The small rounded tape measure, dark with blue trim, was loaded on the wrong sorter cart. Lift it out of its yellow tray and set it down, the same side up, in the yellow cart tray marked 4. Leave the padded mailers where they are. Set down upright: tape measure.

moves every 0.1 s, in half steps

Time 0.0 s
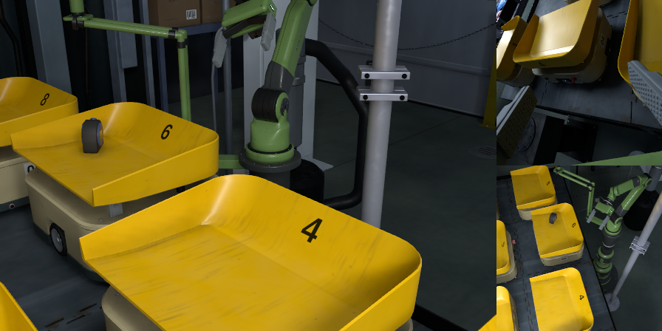C523 R495554524485550415415537537104

hold
R490506498501502503500
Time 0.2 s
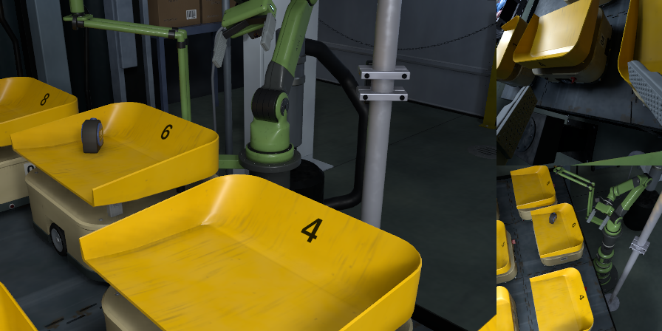C523 R495554524485550415415537537104

R472518495500506504500
R449532493503510508500
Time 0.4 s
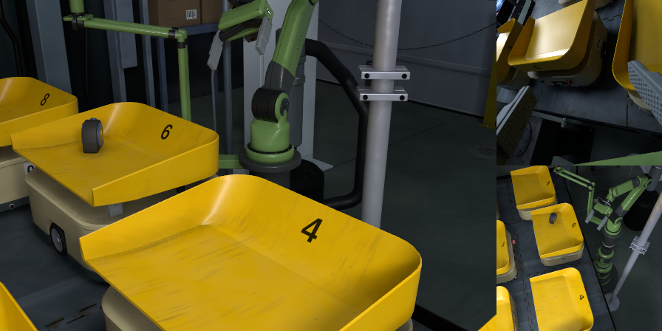C523 R491557523481550415415535539104

R432542492506514511500
R416550495507516514500
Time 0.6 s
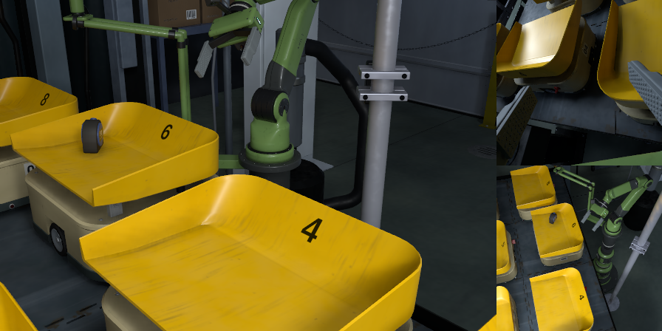C523 R483561522475551418416530545104

R405554501510518517500
R400556508512518520500
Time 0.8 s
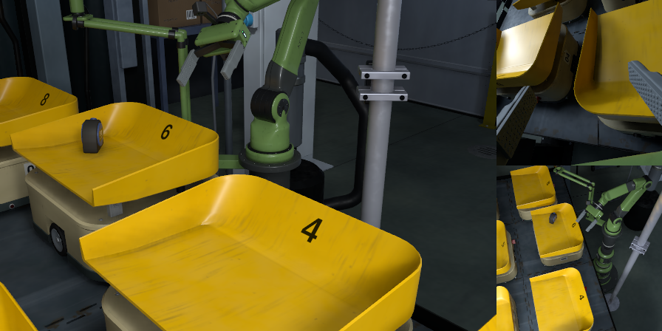C523 R473567522466552422417522551104

R401554510513518520500
R399552516514522519500
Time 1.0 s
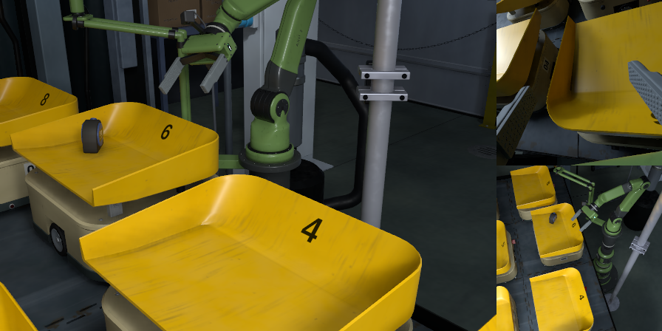C523 R462573523458553427419514557104

R398548520513526516500
R401544523510530513500
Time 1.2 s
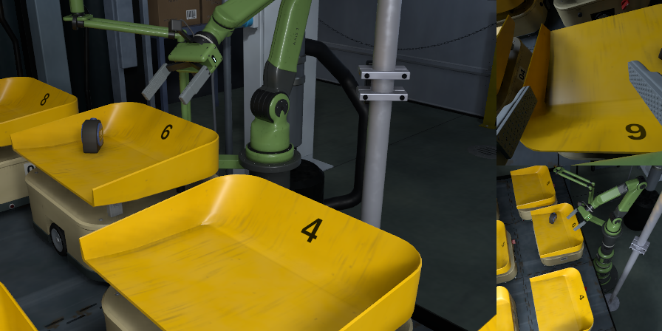C523 R452578525448554434425507565104

R402540526508534507500
R409532529505536504500
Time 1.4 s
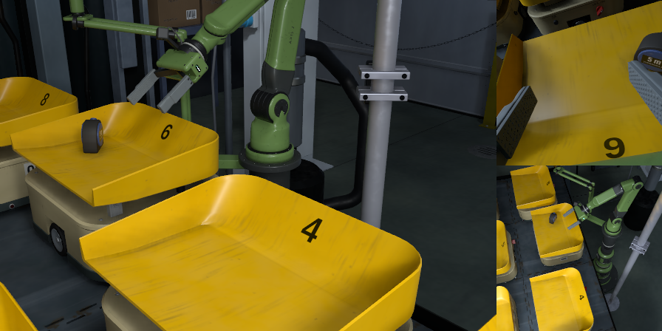C523 R444581527441555440431505572104

R417526530504536501497
R426520529502536501500
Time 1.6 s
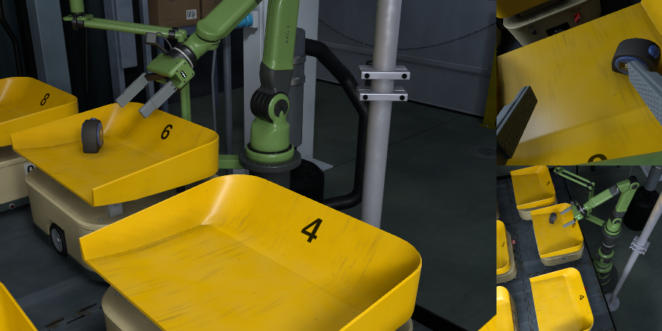C523 R433584531432555451443503582101

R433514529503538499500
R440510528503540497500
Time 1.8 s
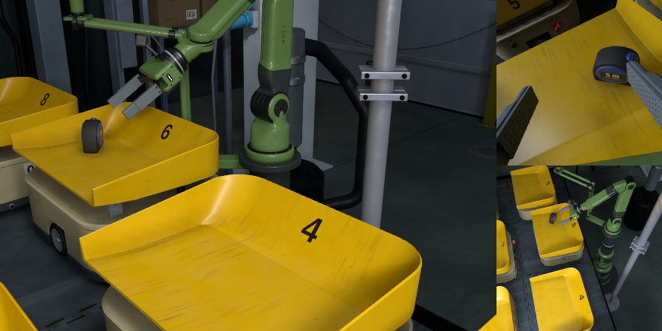C523 R426586534426556462456503590101

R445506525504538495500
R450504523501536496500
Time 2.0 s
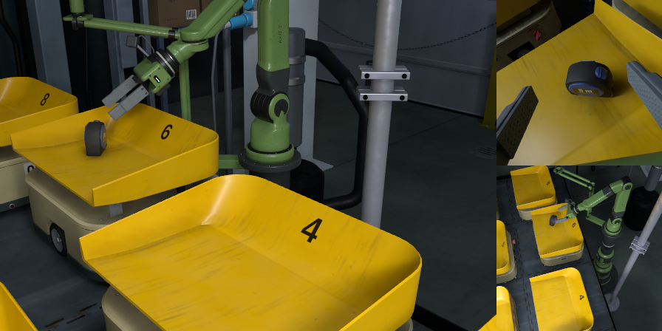C523 R422586536424557470465503594101

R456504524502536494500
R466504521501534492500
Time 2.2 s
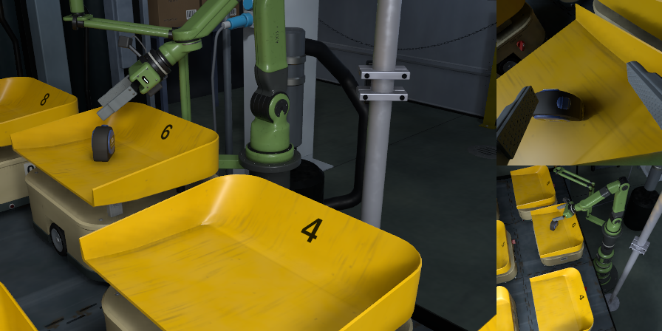C523 R416587539421560483481503598101

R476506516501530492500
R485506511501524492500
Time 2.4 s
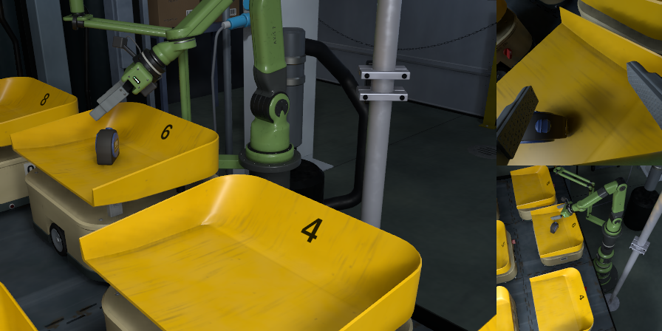C523 R414588541422562492492503600101

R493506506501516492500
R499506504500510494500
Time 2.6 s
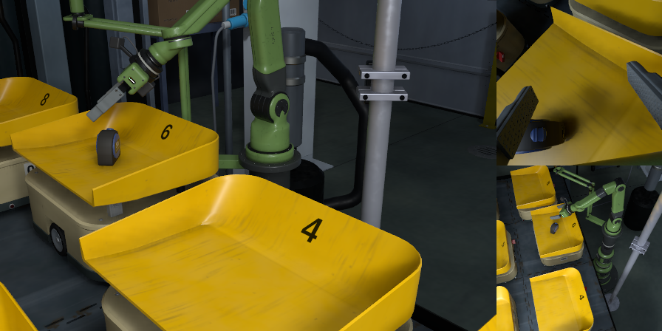C523 R413588541423564495496503600101

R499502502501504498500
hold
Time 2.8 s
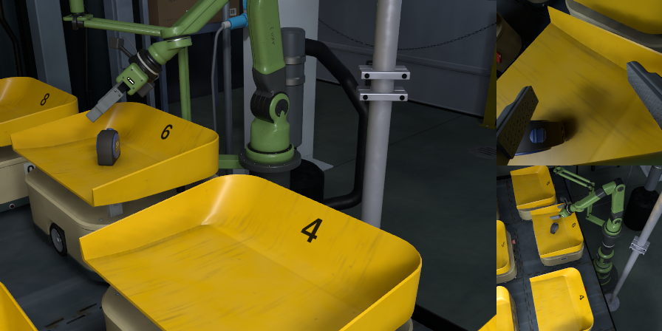C523 R413588542424565497498503600101

hold
R501500496
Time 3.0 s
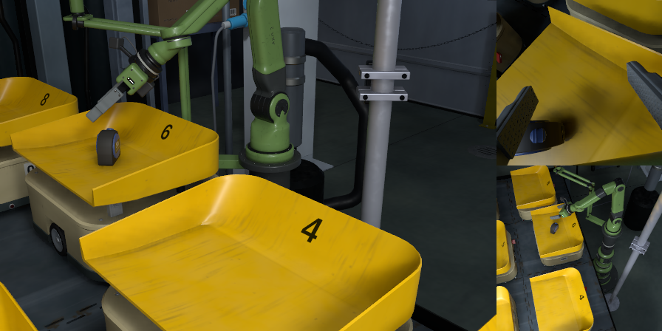C523 R413588542424565497498503600101

R508494480
R516488459
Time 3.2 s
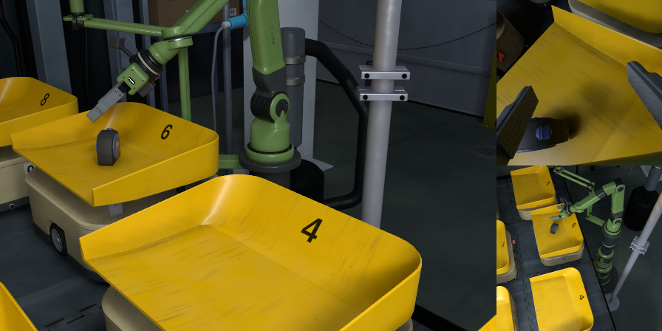C523 R414588539424565497498502600101

R527488437
R538494427
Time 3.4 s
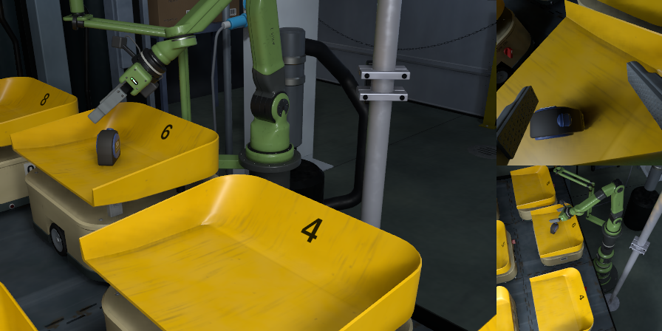C523 R418586532424565497498502600101

R549512425498502499500
R551530432499506497500
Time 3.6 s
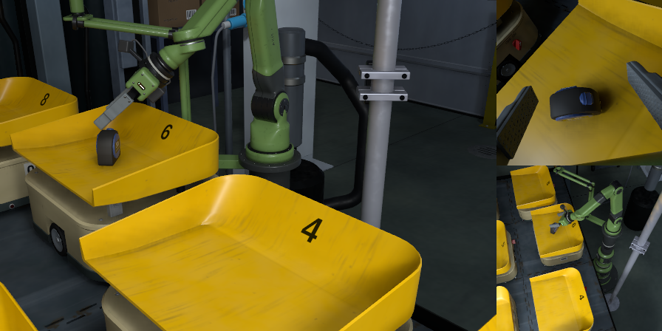C523 R422587526424565497499503600101

R523548458501504496500
R491560486501502496500
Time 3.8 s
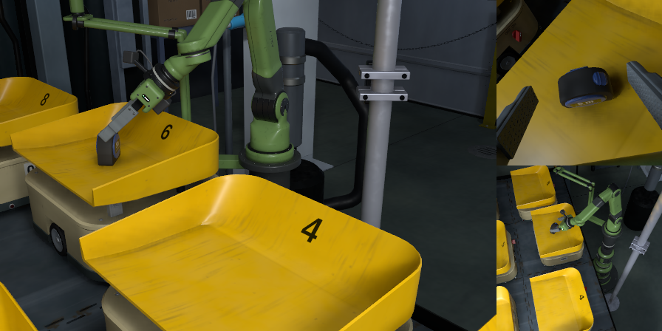C523 R425594520425566499501502600101

R477558499
R478548500500500500494
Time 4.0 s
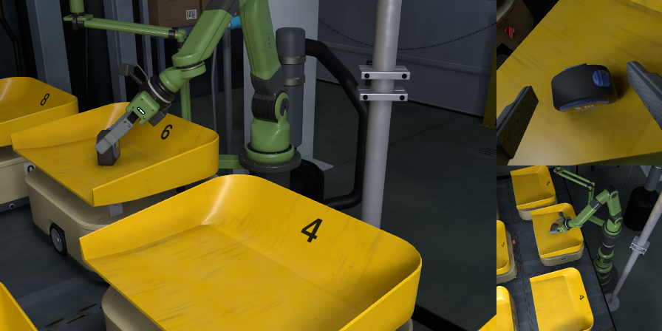C523 R423598520425566500501502600101

R485534500
R491522501
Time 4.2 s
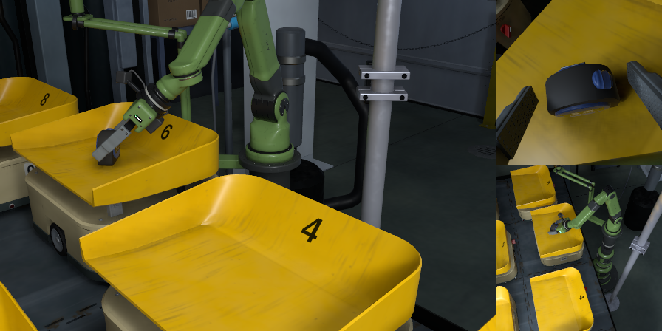C523 R421603520425566500501502600099

R496512500498500499504
hold
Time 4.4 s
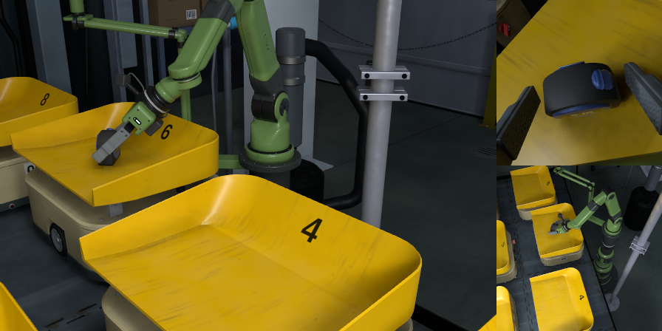C523 R420604520425566499501503600095

hold
R500500500500500500460
R500500500500500500460
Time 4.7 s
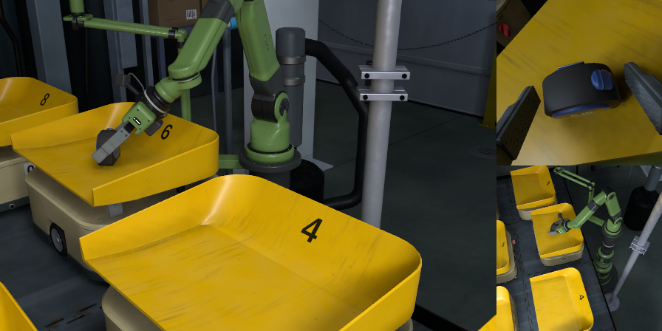C523 R420604520425566499501503600095

R500500500500500500460
R500500500500500500463
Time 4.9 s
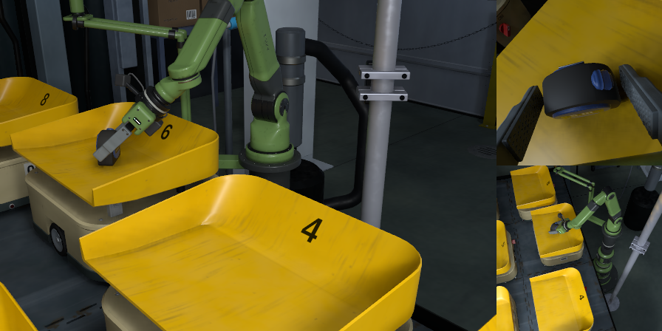C523 R420604520425566499501503600078

hold
hold
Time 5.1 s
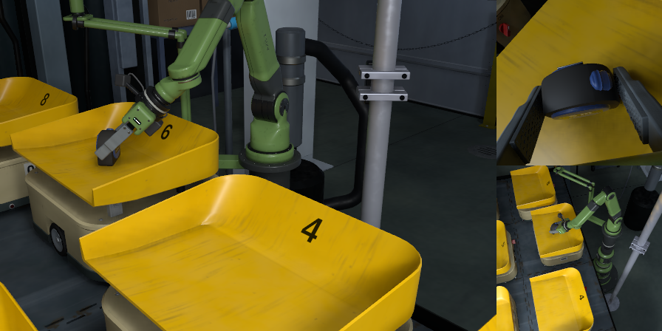C523 R420604520425566499501503600071

hold
hold
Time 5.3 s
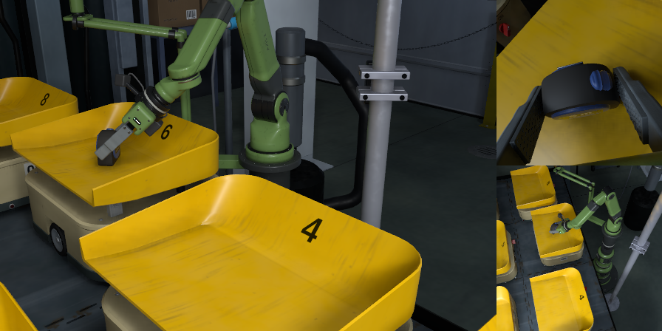C523 R420604520425566499501503600071

R500496500
R500484500
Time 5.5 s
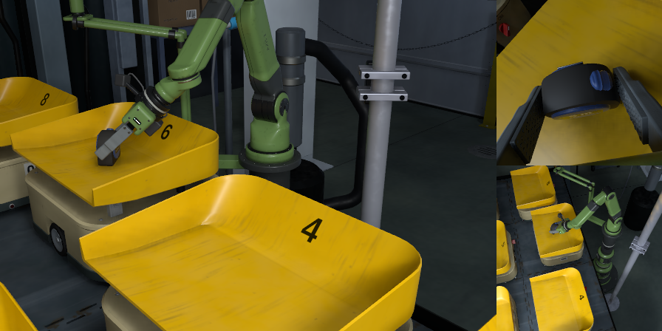C523 R420604520425566499501503600071

R501468498
R505448493
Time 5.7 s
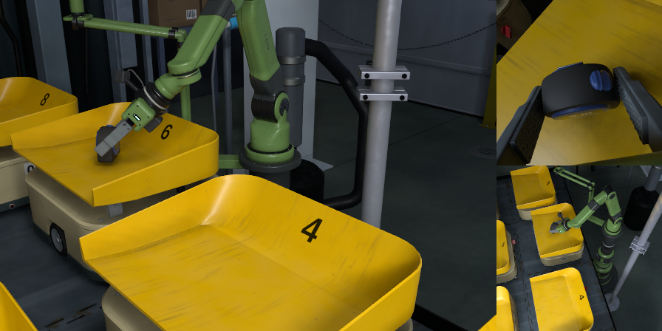C523 R420601520425566499501503600071

R508434486
R513440479
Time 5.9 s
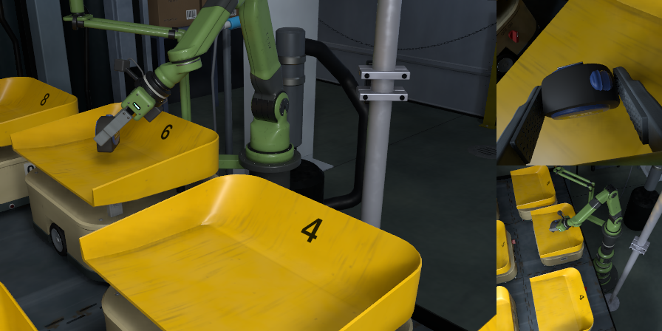C523 R421594519425566499501503600071

R514456475499498502500
R508474484
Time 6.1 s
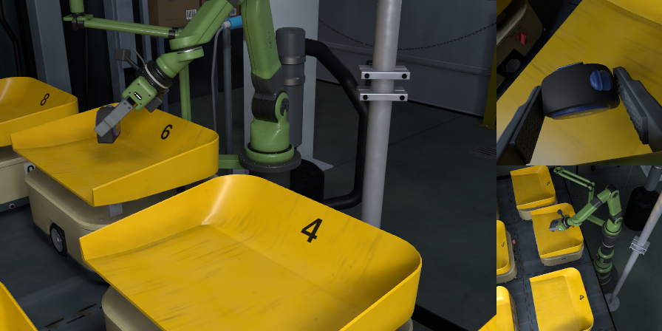C523 R423589516425566499501503600071

hold
R500498500
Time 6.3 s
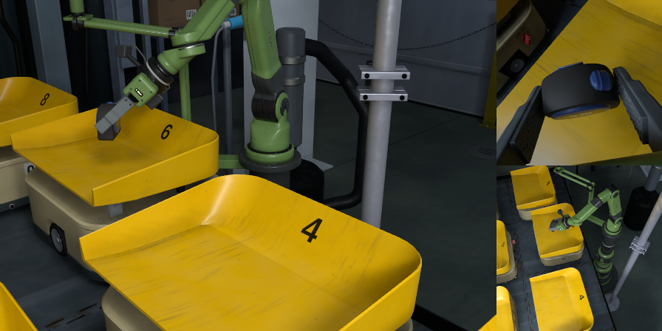C523 R423588516425566498500503600071

hold
R503498497
R511492478500494500500
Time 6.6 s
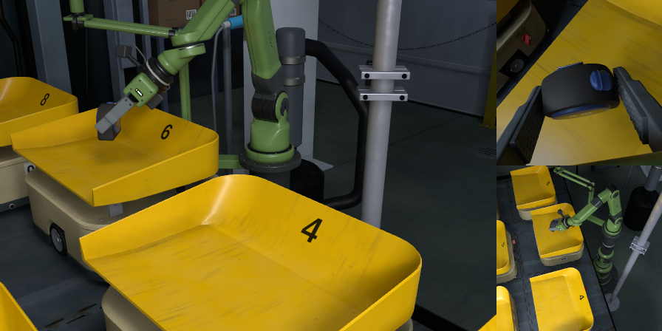C523 R423588515425566498500503600071

R521486457502488501500
R535480432502480501500
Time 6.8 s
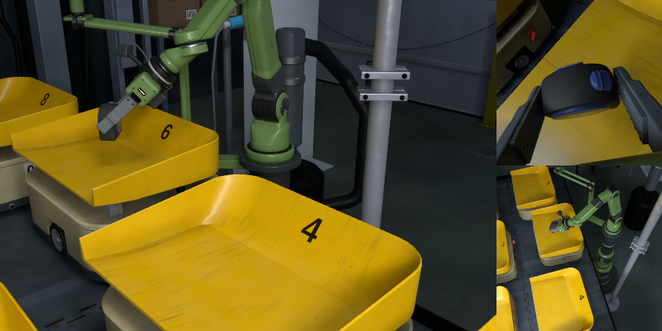C523 R425587511425566496496502600071

R545480414500476500500
R552482402500472500500
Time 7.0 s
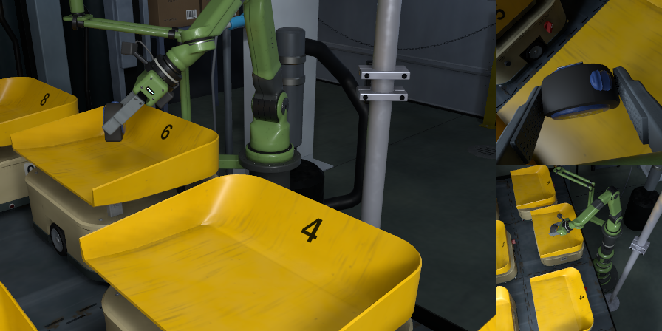C523 R429585505425566491490502599071

R554486397502470501500
R556488395504468501500
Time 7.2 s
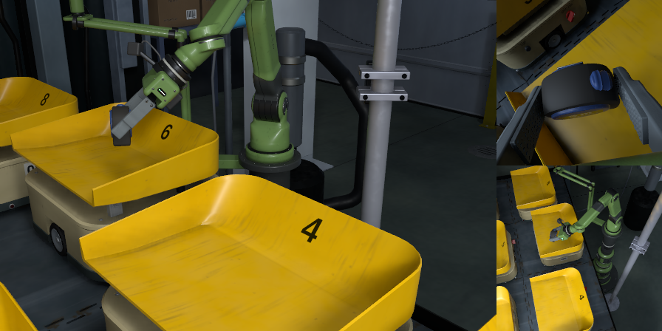C523 R436583492427566482477501597071

R558494396502468501500
R561496395502470501500
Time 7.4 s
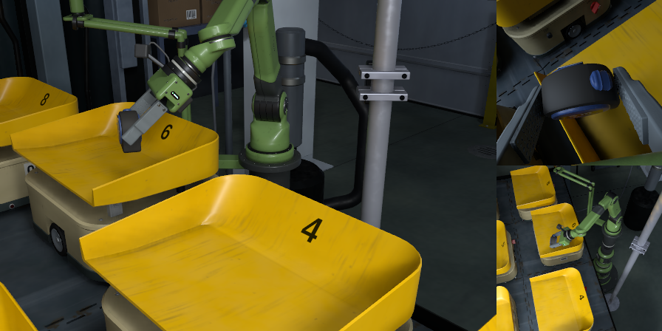C523 R442582481429566475466500594071

R561496395502470501500
R562498398499470502500
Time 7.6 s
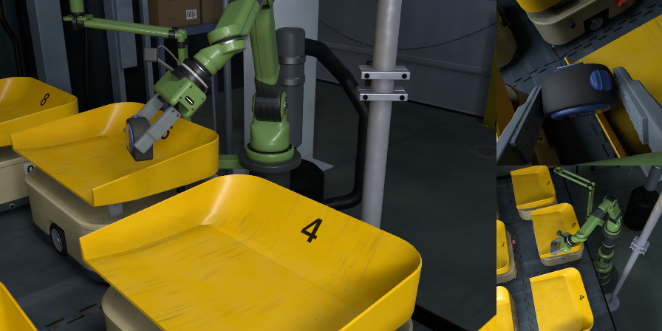C523 R448582470432566468457499590071

R564500398499470502500
R566504399500470500500
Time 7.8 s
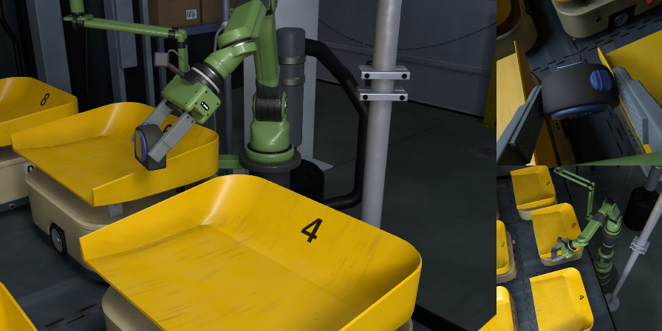C523 R453582462435566462449499586071

R569510402500470500500
R570514405498472499500
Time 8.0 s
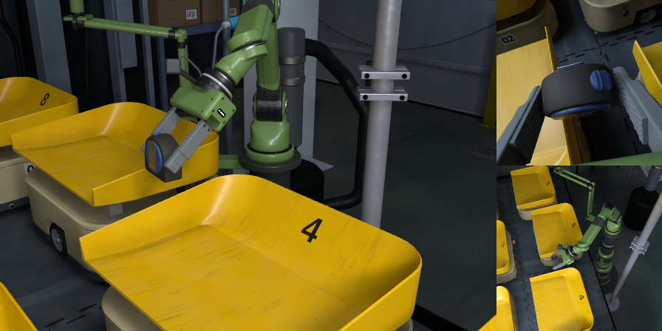C523 R461583451439566456440499580071

R571518408498472499500
R572526410498472499500
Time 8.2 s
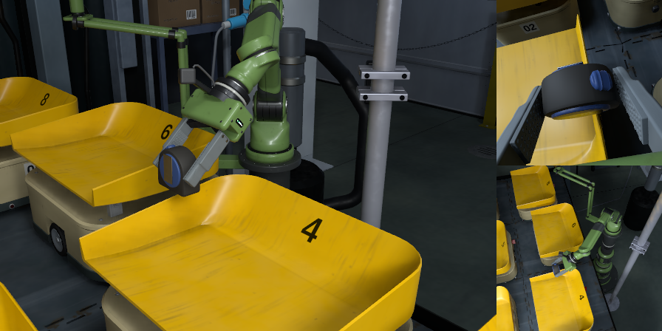C523 R470586438446566449431499572071

R571530414497472501500
R567532419497474501500
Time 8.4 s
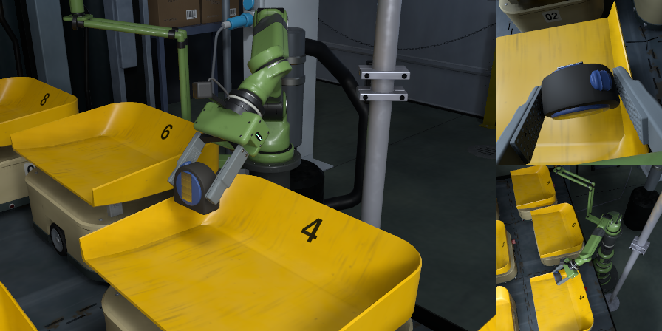C523 R478589429451566443424499565071

R558532430497476501500
R545536445498480499500
